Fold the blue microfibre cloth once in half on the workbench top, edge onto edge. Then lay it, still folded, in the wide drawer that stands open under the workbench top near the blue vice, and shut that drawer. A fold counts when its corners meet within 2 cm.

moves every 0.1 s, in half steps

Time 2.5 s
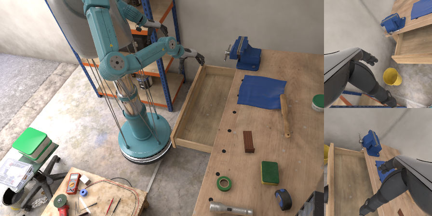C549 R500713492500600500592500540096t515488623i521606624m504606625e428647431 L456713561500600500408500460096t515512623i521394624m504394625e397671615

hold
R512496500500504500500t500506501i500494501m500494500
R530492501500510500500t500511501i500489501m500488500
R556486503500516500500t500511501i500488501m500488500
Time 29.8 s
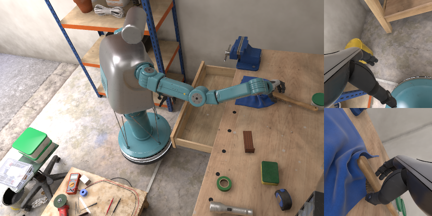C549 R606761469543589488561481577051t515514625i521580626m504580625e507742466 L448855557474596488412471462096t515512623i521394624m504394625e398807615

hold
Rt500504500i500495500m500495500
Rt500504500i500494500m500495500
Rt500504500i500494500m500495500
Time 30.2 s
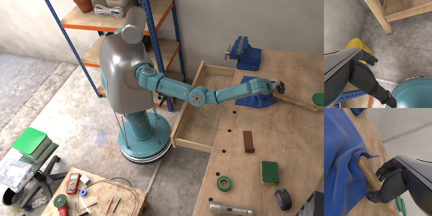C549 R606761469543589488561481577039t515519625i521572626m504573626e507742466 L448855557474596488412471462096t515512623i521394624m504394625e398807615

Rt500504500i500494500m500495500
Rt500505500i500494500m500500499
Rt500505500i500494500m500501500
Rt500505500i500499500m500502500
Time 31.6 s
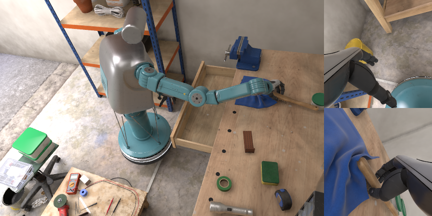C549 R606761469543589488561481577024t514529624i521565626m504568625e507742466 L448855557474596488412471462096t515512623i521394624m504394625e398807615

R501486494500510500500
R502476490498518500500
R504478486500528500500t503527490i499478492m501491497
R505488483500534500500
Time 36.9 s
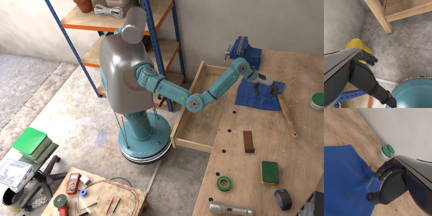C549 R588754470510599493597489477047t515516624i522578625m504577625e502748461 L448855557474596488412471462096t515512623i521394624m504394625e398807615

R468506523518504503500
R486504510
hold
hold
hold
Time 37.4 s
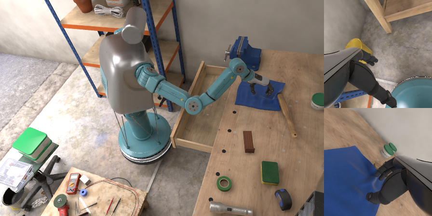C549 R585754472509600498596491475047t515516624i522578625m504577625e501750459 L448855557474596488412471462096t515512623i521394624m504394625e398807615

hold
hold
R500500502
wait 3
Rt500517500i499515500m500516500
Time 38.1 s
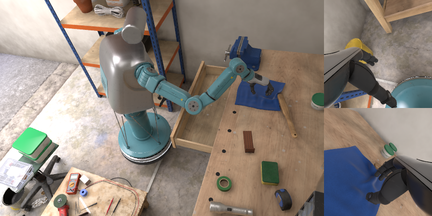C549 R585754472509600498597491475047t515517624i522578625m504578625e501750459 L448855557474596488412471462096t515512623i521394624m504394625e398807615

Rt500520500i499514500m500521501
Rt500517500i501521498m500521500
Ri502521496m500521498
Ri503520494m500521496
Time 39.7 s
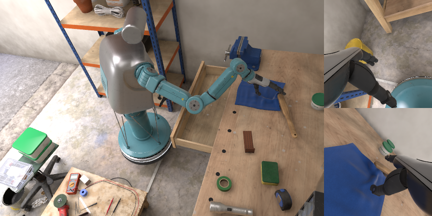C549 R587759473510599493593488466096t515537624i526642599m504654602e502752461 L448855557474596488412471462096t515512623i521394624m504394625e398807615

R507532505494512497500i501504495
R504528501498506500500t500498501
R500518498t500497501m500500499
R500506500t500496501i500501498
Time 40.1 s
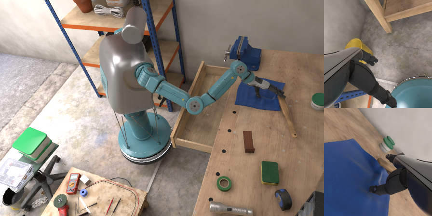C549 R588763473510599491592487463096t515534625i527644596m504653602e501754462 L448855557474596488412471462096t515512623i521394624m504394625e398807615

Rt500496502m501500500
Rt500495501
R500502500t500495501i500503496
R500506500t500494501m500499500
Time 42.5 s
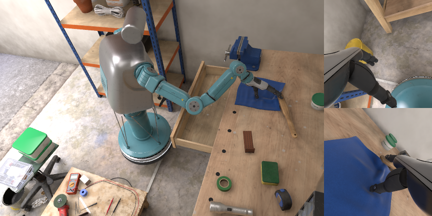C549 R585765474507599493592491462096t515536626i527643597m505653602e501755462 L448855558474596488412472462096t515512623i521394624m504394625e398807615

hold
R500530500
hold
Rm499499503
Ri500502497m499500501
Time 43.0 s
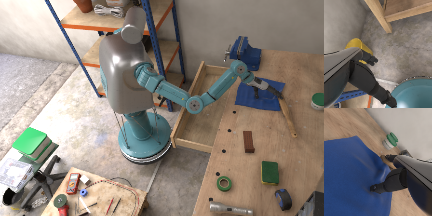C549 R585765474505600493592493462096t514537626i527643597m504654602e502754463 L448855558474596488412472462096t515512623i521394624m504394625e398807615

hold
hold
R500532500499500506500m501500500
R500534500498500510500
R500534500496500514500m501500499
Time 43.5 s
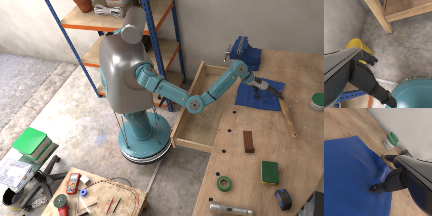C549 R585765474503600493592494462096t514537626i527643598m504654601e502754464 L448855558474596488412472462096t515512623i521394624m504394625e398807615

R498536500496500515500m501501498
R498536500496500514500i501506492m501499500
Ri501506492m501496504
R498536500i501505492m501493508
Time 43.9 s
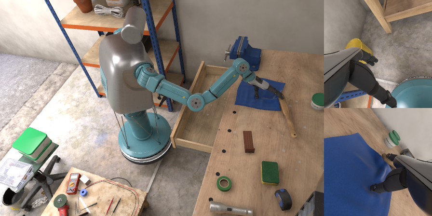C549 R585765474499600491592498462096t515538626i527648592m504656598e504753465 L448855558474596488412472462096t515512623i521394624m504394625e398807615

Ri500500499m501491511
Rt499489501i500497503m500493509
Rt499490501m501493509
R498538498501498508500t499488501i500500499m501492511
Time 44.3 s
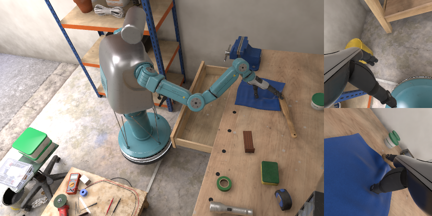C549 R585765475499600490592497462096t514537625i527645596m504656599e504753465 L448855558474596488412472462096t515512623i521394624m504394625e398807615

Rt497485501i500504494m502489513
Rt496485500i500505492m503488513
Rt497488500m504494507
R496538499504500515500t501499500i501502497m504498503
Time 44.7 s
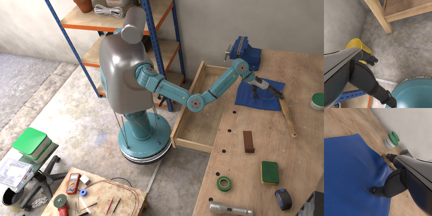C549 R585765474501599490592495462096t513534625i527647593m504655601e503753465 L448855558474596488412472462096t515512623i521394624m504394625e398807615

R496540499505500517500t502502500i501500500m504501498
Ri500499502m504503496
Rt501499500i499500500m503504493
R502538500502498512500i500501498m501505492
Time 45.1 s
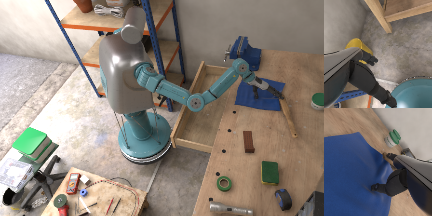C549 R585766474498600491592498461096t514539623i527648592m506659594e504753465 L448855558474596488412472462096t515512623i521394624m504394625e398807615

Rt500498501m500503494
Rt502498500i500497503m498501498
Rt504497500i500493509m498493510
Rt492486500i501487514m499492512
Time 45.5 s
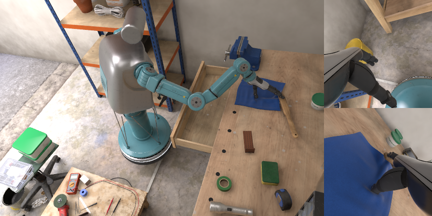C549 R585766475496600492593501462096t513538623i526648591m505661591e504752466 L448855558474596488412472462096t515512623i521394624m504394625e398807615

Rt492483500i501485516m499488516
Rt490466501i502485516m499484518
Rt492462499i503486514m499484518
Rt496461496i503487513m498483517
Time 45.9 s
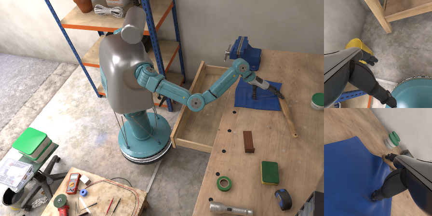C549 R586765474500600490593496462096t502518626i527642598m505655600e504753465 L448855558474596488412472462096t515512623i521394624m504394625e398807615

Rt497467492m498483516
Rt499478493i502490510
Rt501489497i502491509m498483516
Rt502495499i502492507
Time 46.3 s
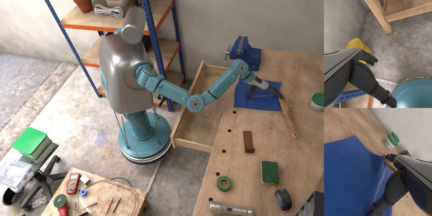C549 R586766474502599489593494463096t500484619i527643598m504655600e503754464 L448855558474596488412472462096t515512623i521394624m504394625e398807615

Rt500499499i502494505m498483516
Rt497501499i502495504
Rt497500499
Rt500499500i501496505
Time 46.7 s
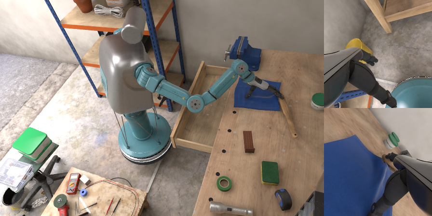C549 R586766474502599489593494463096t498483618i527643596m504656599e503754464 L448855558474596488412472462096t515512623i521394624m504394625e398807615

Rt501498500m499483517
R494538499505502517500t500499500i501495507m499483517
R494542499504502513500t499500500i502494507m499483517
R494544497502502511500t499501500i502493508m500483517
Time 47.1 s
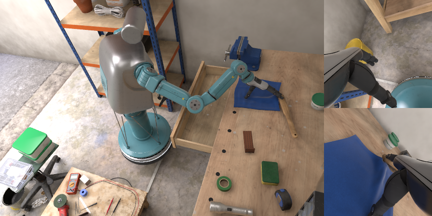C549 R585767475504599489592492463096t497482617i526644596m504656599e502755464 L448855558474596488412472462096t515512623i521394624m504394625e398807615

R494544499501500508500i503493507
R492546499499500506500i503495505
R492546499499500504500t502502501i503498501m500484515
Ri502499499
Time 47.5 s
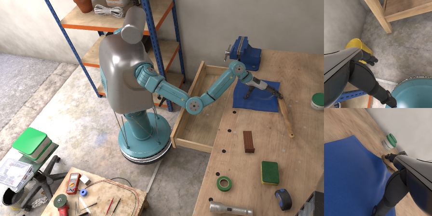C549 R585767475507599486592488462096t493480615i528642598m504654602e501756463 L448855558474596488412472462096t515512623i521394624m504394625e398807615

R496546499501500506500t504502502i501500499m500486513
Ri499501499m500486513
Rt505502503i498502500
Ri497499502
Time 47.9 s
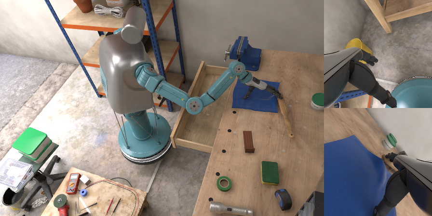C549 R585767475507599486592488462096t492479614i527644596m504654601e501756463 L448855558474596488412472462096t515512623i521394624m504394625e398807615

Ri497498503m500485514
R498544498t506503503
Ri498497503m500484515
Ri500497504m501483516
Rm502483515
Rt506503503i502496503
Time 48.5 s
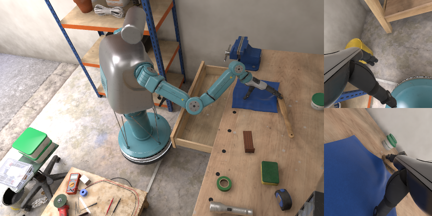C549 R585767475507599485592488463096t491478613i526644597m504654601e501756463 L448855558474596488412472462096t515512623i521394624m504394625e398807615

R496532499502500502500i503502497m503484515
R494518499501500496500t506502504i503504494m503486514
R494508501499500492500t507502503i502502496m502488512
R496504501498500489500t505503503i499499501m500492509
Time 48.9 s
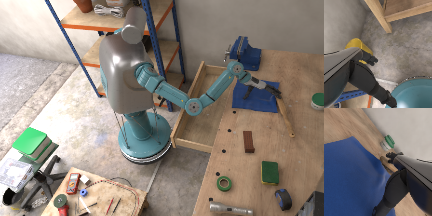C549 R584766474511598484591484463096t493479615i529646593m506648608e500757461 L448855557474596488412471462096t515512623i521394624m504394625e398807615

R498508500497500491500t504504503i498498503m498499501
Rt504503502m496507492
R498512502t505503503i499499502m497507492
R491512505t508506505m500507492
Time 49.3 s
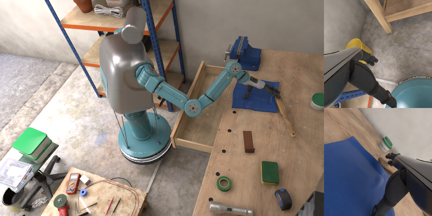C549 R584765474514598483591481463096t494480615i527644596m503648608e499757460 L448855557474596488412471462096t515512623i521394624m504394625e398807615

R487512508t510507506m501507492
R485512508t512506506m501507492
R485514508
R487514508m500501499
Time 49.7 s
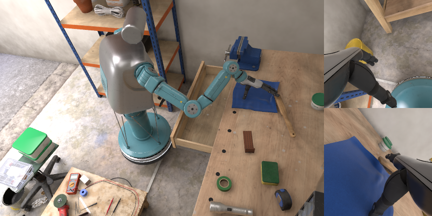C549 R581765475514598483591481463096t496490620i527644597m504655600e498757459 L448855557474596488412472462096t515512623i521394624m504394625e398807615

R491514507
Rt510497501
hold
R499516504
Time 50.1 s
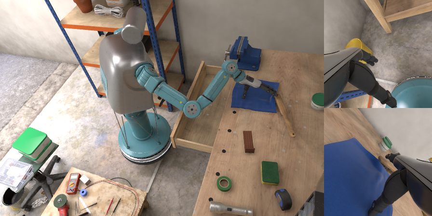C549 R579764476514598483591481463096t498492621i527644597m504655601e497758458 L448855557474596488412471462096t515512623i521394624m504394625e398807615

R502500500500500500500t517500503i499495506m500492508
R502486500500500498500t517506503i495457527m500445524
R502468502t513512502i494446527m500442522
R504458501503498496500i496457516
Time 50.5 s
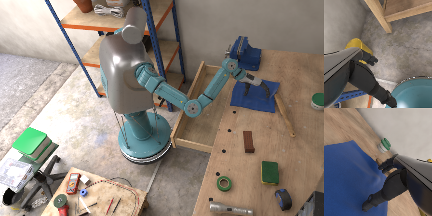C549 R580760476514598483591481463086t514499624i522598624m504601625e498756459 L448855557474596489412471462096t515512623i521394624m504394625e398807615

R511462498506496499500i499477503
R520478491510494502500i500486501m500491500
R528492488514490504500t500495501i500488500m500488500
R530500489514488504500t500488498i500488500m500488500
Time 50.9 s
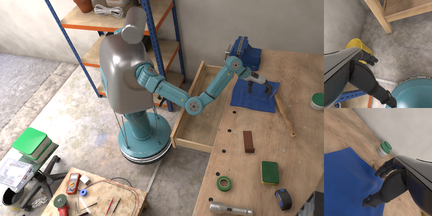C549 R584756475513599492593485467067t515501626i521578625m504586626e501753461 L448855557474596489412471462096t515512623i521394624m504394625e398807615

R526506490512490504500i500495500m500488500
R517506493508494503500i500496500m500488500
R509502497504496501500t500508501i500496499m500499499
R502500500t500501500i500499500m500501500
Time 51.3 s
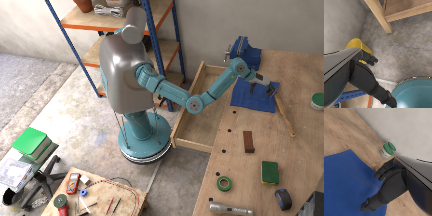C549 R587756474511599498595489471063t515497625i521571625m504577625e502752462 L448855557474596488412471462096t515512623i521394624m504394625e398807615

Rt500505500i500499500m500496500
Rt500508499m500495500
Rt500511500m500495500
Rt500511500
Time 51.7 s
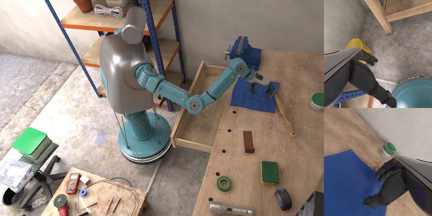C549 R587756474512599497595488471051t515506625i521571625m504572625e502752462 L448855557474596488412471462096t515512623i521394624m504394625e398807615

Rt500512500m500499500
Rt500512500
Rt500505500i500498500m500499500
Rt501517497i500489497m500494498
